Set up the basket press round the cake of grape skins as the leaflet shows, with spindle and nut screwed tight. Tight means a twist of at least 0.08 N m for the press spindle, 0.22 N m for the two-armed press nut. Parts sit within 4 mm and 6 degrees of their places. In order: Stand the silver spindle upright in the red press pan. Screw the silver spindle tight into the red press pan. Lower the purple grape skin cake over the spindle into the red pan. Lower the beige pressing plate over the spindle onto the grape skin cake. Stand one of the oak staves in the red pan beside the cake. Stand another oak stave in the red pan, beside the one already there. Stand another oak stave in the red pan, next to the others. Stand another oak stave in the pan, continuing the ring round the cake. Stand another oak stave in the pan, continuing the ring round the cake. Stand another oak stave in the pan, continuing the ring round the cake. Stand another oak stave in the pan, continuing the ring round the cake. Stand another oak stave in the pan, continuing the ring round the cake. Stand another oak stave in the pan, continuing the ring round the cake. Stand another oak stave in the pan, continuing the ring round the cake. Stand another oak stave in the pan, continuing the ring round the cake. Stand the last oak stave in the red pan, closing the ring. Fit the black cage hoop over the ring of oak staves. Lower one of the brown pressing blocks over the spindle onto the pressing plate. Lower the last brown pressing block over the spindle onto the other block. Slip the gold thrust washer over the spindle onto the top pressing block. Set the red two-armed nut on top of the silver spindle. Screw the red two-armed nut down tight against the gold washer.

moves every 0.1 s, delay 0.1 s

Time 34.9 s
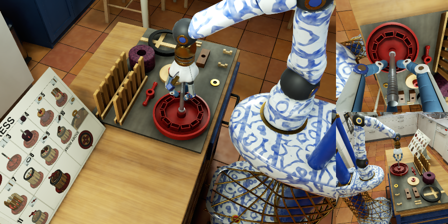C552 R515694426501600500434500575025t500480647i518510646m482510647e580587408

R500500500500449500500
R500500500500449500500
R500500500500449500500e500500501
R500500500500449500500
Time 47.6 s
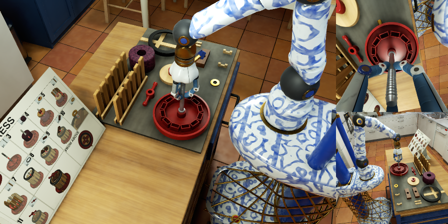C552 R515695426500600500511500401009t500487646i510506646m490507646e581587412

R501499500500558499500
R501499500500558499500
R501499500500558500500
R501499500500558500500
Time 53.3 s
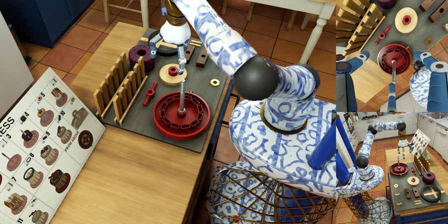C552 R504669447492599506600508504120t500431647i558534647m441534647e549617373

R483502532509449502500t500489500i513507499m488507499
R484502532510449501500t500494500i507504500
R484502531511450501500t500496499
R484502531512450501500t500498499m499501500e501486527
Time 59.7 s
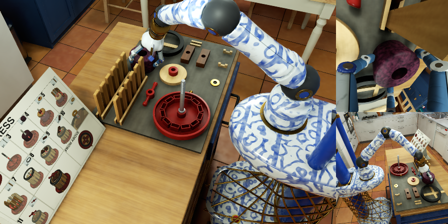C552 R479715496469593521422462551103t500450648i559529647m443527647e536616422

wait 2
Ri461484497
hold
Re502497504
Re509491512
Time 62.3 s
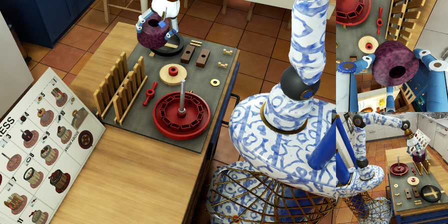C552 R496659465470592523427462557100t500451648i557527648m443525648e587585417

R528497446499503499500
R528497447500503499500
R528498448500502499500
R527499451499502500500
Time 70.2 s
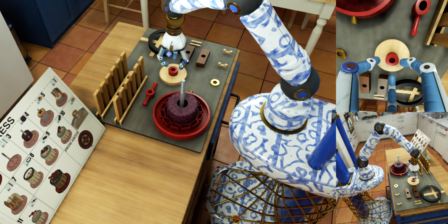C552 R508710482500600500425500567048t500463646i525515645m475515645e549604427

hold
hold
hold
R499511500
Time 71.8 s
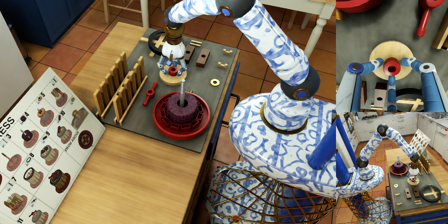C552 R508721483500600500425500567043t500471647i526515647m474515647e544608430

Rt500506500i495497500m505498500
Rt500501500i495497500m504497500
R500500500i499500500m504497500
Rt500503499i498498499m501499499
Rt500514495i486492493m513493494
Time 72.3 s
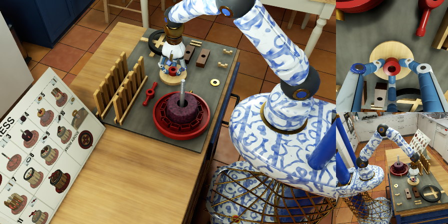C552 R508721482500600500425500567034t500475647i522513647m479512647e544608430

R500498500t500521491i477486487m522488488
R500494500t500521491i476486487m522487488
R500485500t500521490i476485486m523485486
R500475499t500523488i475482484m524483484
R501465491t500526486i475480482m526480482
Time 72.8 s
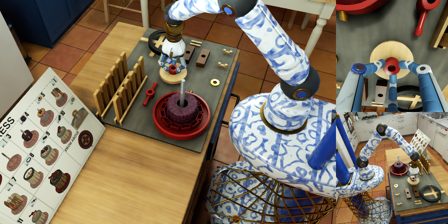C552 R508715482500600500425500567031t500475647i517514646m482514646e547605428

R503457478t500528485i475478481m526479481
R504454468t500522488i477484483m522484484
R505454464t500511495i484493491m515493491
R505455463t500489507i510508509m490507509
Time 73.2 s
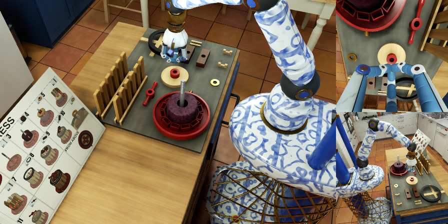C552 R509695470499600501425499567000t500492640i506502639m494502639e561595419

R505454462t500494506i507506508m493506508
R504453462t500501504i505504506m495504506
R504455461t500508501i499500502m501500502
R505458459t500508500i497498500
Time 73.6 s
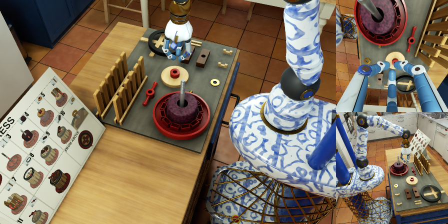C552 R511676454499600500426499567008t500490647i511506646m489507646e579587415

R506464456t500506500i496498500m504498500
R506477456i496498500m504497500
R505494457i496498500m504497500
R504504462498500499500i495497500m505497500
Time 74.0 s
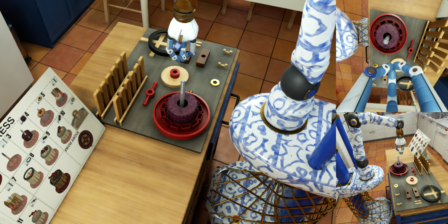C552 R514666435499600500426499567001t500494647i508505647m492505647e591585417

R503506472t500507497i493495496m507496496
R502504483t500516490i481489486m519489486
R501502492t500525483i471483475m529483475
Rt500526482i470482473m530482473
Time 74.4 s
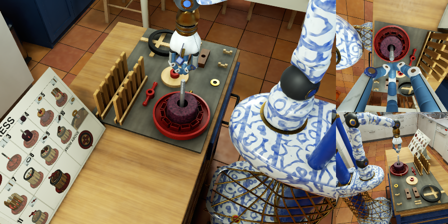C552 R514668427500600499426500567000t500496646i506504646m494504646e593585417

hold
hold
R499500509t500520486i475484478m525484478
R498501520t500500496i494495492m506495492
R497502536t500479500i517508499m483508499
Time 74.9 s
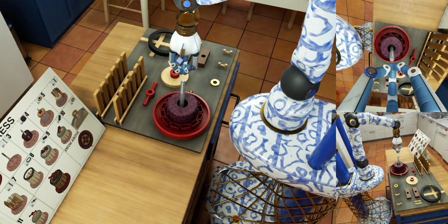C552 R514668429500600499425501567000t500496646i505504646m495504646e591585416

R495503549501500500500t500467502i525514501m477512501
R494503556t500473502m476514503
R494506558e467508497
R495514557
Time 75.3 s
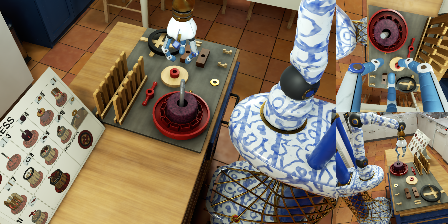C552 R512669451500600499426501567049t500466647i527516647m473515647e580587415

R495523551
R496534541
R497542529
R498546520
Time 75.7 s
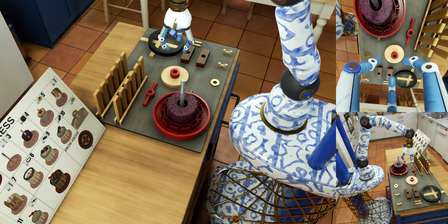C552 R510681471500600499426501567056t500464647i531518647m469518647e564593419

R499549515
R499549513
R499546512
R499536508
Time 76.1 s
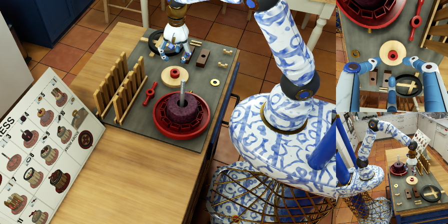C552 R509702478501600499426501567056t500464647i531518647m469518647e553600424

R499524505
R500512502
hold
hold
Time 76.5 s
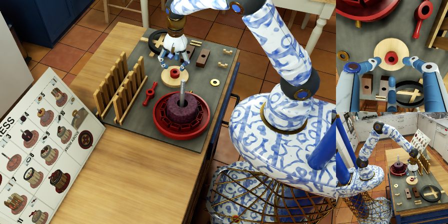C552 R509711480500600500425500567056t500464647i531518647m469518647e550603426

hold
R500505499
R500511499
R501517499
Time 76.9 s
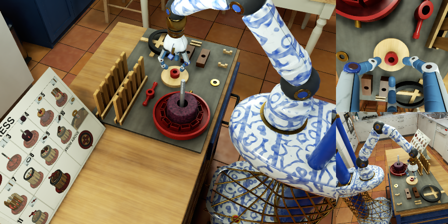C552 R509712480500600500425500567056t500464647i531518647m469518647e549604426

R501519499
R500518499e490508501
R500513499
R501507499
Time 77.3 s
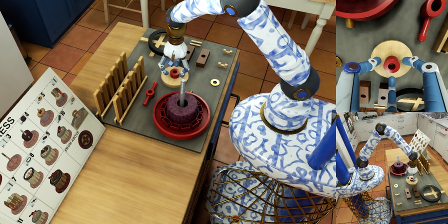C552 R509720479500600500426500567056t500464647i531518647m469518647e545607427

hold
hold
hold
Rt500506500i496497500m505497500
hold
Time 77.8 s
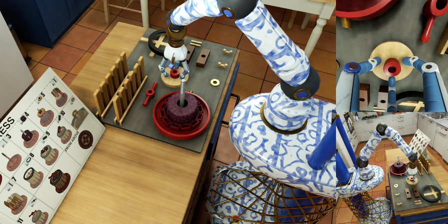C552 R510721479500600500425500567056t500464647i531518647m469518647e545607427

Rt500506500i495497500m505497500
Rt500506500i495497500m505497500
Rt500506500i495498500m505497500
Rt500506500i495498500m505497500
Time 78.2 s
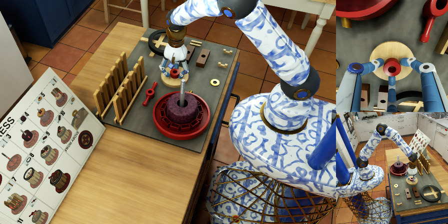C552 R509721479500600500425500567041t500473647i525514647m475514647e545607427

Rt500506500i495497500m505497500
Rt500501500i499499500m501499500
Rt500510495i487492494m513493494
Rt500520490i476486486m524486486
Rt500527486i468481479m531482479
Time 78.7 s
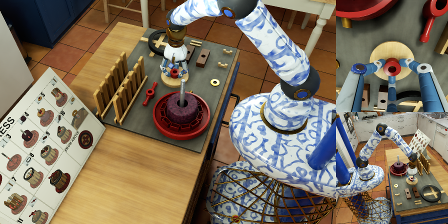C552 R509721479500600500425500567033t500476647i522513647m479512647e545607427

Ri470482480
hold
Rt500525487
R500498500
R500494500
R500490500
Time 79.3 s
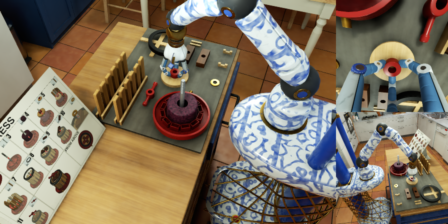C552 R509720479500600500425500567031t500477646i521513646m480512646e545607427

R500488500
R500489500
hold
hold
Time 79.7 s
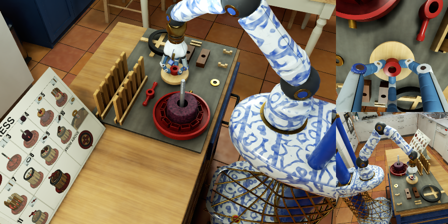C552 R509716479500600500425500567031t500477646i521513646m480512646e547605426

hold
R500490500
R500480498i471481481m529481481
R502469489
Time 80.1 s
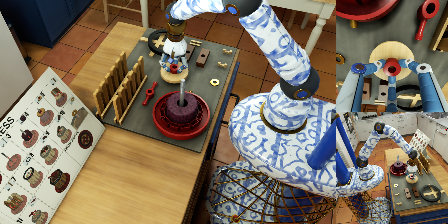C552 R509712479500600500426500567031t500477646i521513646m480512646e549603425

R502460478
R503454469
R503453465
R504453464
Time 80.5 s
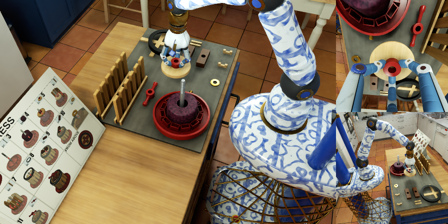C552 R510694467499600500425499567031t500477646i520513646m480512646e563593417

R504453463499500499500
R503454463
R503454462
R504459460499500499500i472480481m528481481
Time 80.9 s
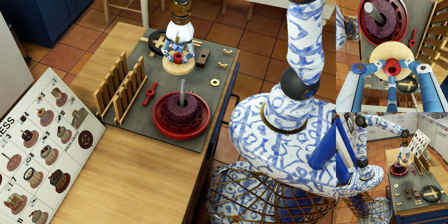C552 R512674451500600500426500567031t500477646i520513646m480512646e581587415

R504467458
R504483457
R504499459498500499500
R503505467
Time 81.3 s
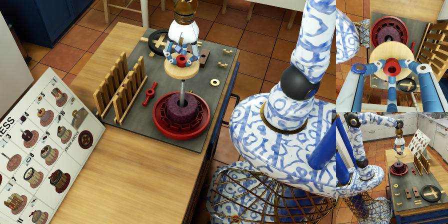C552 R514667433500600499426501567031t500477646i521513646m480512646e591585416

R502504477
R501502488
hold
hold
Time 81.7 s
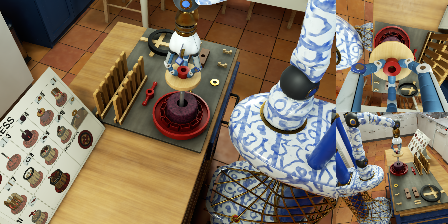C552 R514668427501600498425502567031t500477646i521513646m480512646e592585416

hold
R500503500
R500508500
R500509500
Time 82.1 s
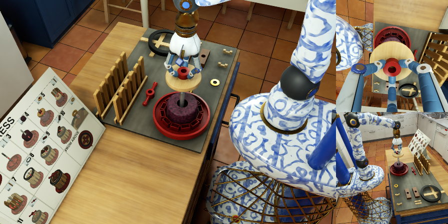C552 R514670427501600498426502567031t500477646i521513646m480512646e591585416

R500508500
R500510500i472479480
R500513500
R500521501
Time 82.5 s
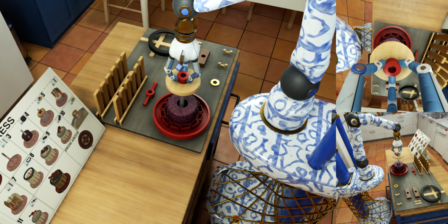C552 R514675427501600498425502567031t500477646i521512646m480512646e589585415

R501530501
R500535500
R500534500
R501530500m527480481e483505489
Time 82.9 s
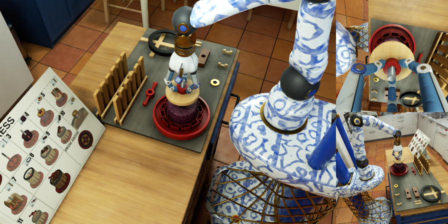C552 R514690427501600498426502567031t500477646i521512646m480512646e582586412

R501525500
R500518500
R500511501
R501505500
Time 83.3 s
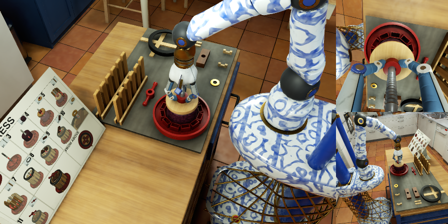C552 R514699427501600498426502567031t500476646i521512646m480512646e577588408

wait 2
Rt500514494i485488492m514489493
Rt500501500i499500500m501500500
R501500500t500499500i501500500m499500500
R501498500t500499500i501501500m499501500
R500491500t500498500i501500500m499500500
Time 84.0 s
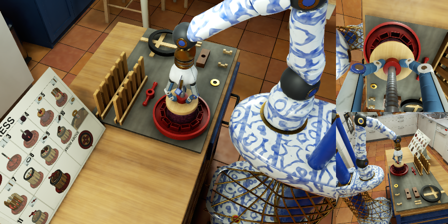C552 R514698427500600498426502567036t500474647i523514647m478513646e577588409

R500480500t500498500i501500500m498501500
R500465500t500491500i507503500m492504500
R500453500
R500448500i506503500
